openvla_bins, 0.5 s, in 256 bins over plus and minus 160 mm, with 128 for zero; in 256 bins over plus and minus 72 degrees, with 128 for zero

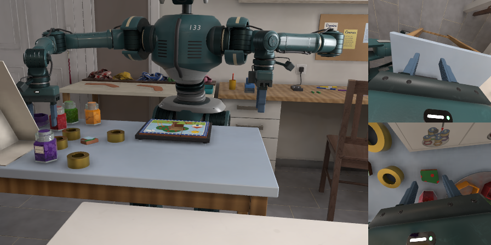R -468 -1 1085, -2 96 27, -100 -1 -2, 62. L 248 -51 1064, -2 96 27, -12 26 -96, 50. Base. Camera 343, 2 -96 -27

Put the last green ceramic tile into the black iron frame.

128 133 130 128 128 128 144 128 128 128 128 128 128 116 128 128 128
